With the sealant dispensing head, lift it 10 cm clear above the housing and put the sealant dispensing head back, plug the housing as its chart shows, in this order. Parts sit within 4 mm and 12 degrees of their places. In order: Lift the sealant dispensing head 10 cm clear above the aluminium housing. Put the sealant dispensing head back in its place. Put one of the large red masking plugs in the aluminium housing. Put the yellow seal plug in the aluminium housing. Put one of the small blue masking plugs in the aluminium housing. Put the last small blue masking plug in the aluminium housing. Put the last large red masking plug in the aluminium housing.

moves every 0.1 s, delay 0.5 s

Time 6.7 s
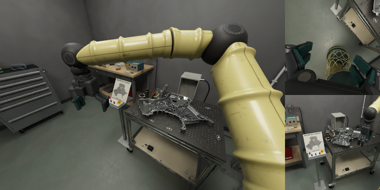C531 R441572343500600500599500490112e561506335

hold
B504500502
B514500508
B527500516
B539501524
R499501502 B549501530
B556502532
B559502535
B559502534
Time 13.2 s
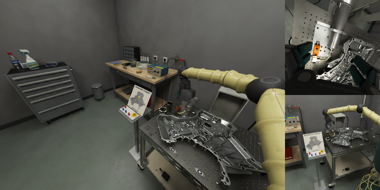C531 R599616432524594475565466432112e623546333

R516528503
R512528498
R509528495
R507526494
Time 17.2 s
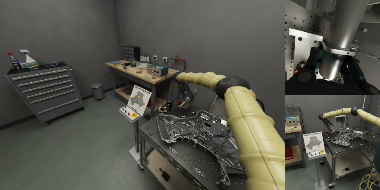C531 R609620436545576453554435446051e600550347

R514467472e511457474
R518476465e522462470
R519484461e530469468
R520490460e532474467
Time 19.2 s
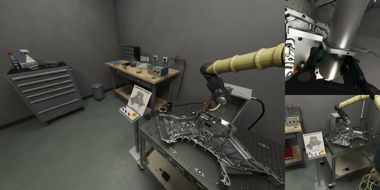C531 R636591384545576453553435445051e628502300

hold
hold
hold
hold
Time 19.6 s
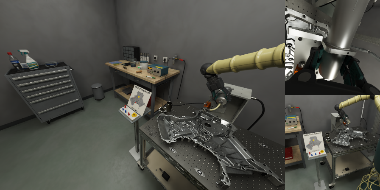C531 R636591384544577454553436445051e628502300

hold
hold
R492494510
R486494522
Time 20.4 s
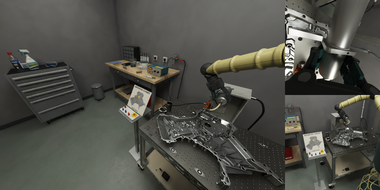C531 R636591385544577454553436445051e628502300

R476495541e467516533
R477496541e466518533
R476498540e467522532
R477502538e468526531
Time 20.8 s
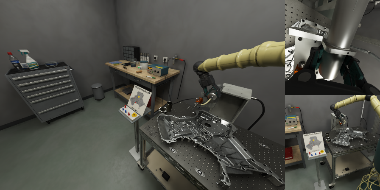C531 R628591400544577453553436445051e620507312

R480512534e471529529
R483521529e475531527
R487529521e482530521
R492534513e490526515
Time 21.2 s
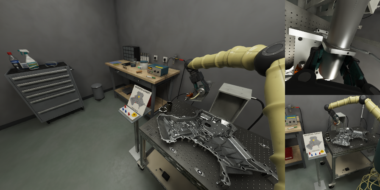C531 R619591418544577453554436445051e607515327

R496536505e498521510
R499536501e502518507
R500536499e503517506
R499535499e503518506
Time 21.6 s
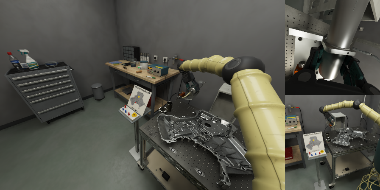C531 R611600433544577453553436445051e594528341

R498530499e501516506
R498523499e501513505
R499515499e500509504
R500510499502500501500
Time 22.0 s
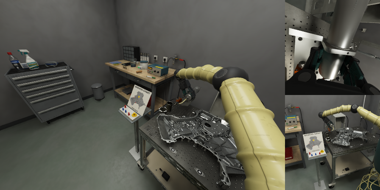C531 R610618435545576454553436445051e591539346

R501508498505500505500
R502507495508500508500
R504506494510500510500
R505507494511500511500
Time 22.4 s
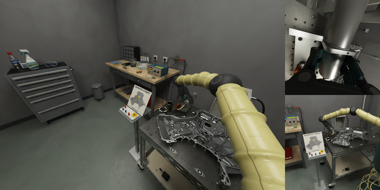C531 R609633435545576453553436445051e592547348

R504508495512500512500
R503508494511500511500
R501503496506500506500
hold
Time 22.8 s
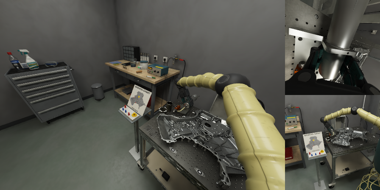C531 R611638434538583460558445440051e597546346

R498496500500500500500
hold
hold
hold
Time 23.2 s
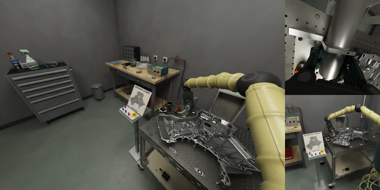C531 R613644432524594476566466433051e613541337

hold
R499496499499500500516
R499501499
R499501499
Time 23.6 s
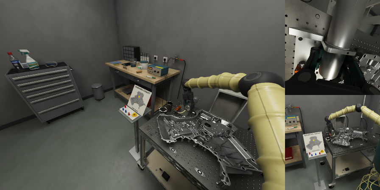C531 R613644432523594476566467432051e615541336

hold
hold
R498493501
R495481504500500499500
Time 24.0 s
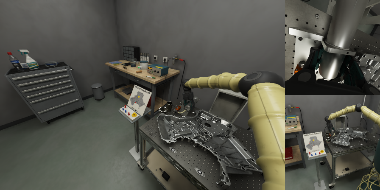C531 R613643432523594476566467433068e615541337

R491468508
R488459510e487485501
R484455509e484482502
R477454508
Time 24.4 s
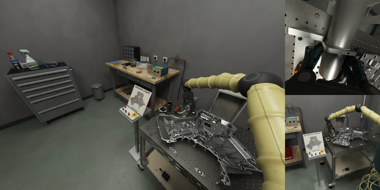C531 R613644432523594475566466433068e615542337

R467466500501500501500
R457484490503501503500
R452496483504501504500
R450501481504500504500e500481490
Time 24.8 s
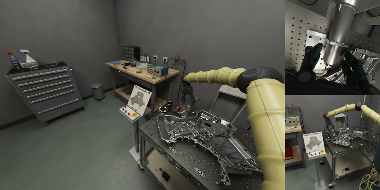C531 R609629436524594476566466433068e611537337

R449503479503500505500e497482492
R449503479503501505500
R450503480504501504500
R450503480504500504500
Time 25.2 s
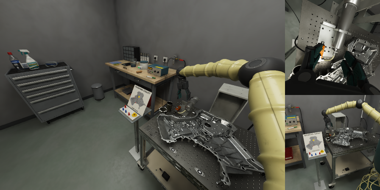C531 R593617435521595479566470431068e607528335

R450503479503500505500
R450502479503501505500e492489497
R451503479504501505500e489488498
R450503480504500504500e488490499
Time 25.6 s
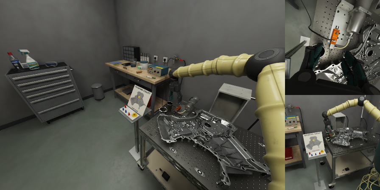C531 R571618426516597484567478429068e606520332

R449502481504500504500e486492500
R449503482503500505500e484493501
R448503486504500505500e481494504
R447502492505501505500e479496506
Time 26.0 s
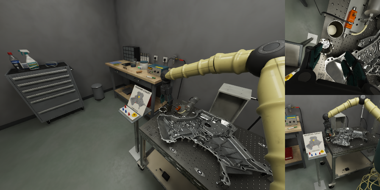C531 R549620417510599490568486428068e603515330

R446501500503501504500e472501510
R447502508501500503500e465507515
R449502516e461511517
R451502522
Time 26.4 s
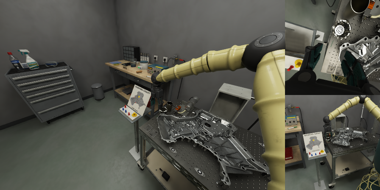C531 R526621410505600496569494427068e596511330

R454501528
R458501531
R458500533e456523516
R458500534501500500500e453524514
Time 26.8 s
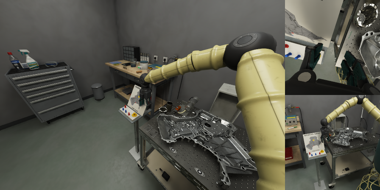C531 R503621411500600500568500427068e583511335

R457500534e452529513
R459502534e451533511
R466509528
R475519519
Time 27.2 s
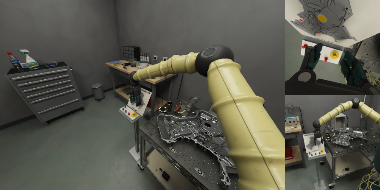C531 R483621424500600499568500427068e565520343

R487523511
R497520505
R501512502
hold
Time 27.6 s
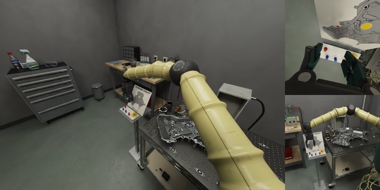C531 R465622439500600499568499427068e543533350

hold
hold
hold
hold
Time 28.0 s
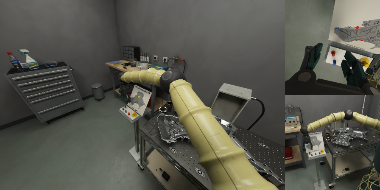C531 R460631443500600499568500427068e534544352

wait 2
R501507497500500500465
R503514495
R503518495
R502519497
R500516499
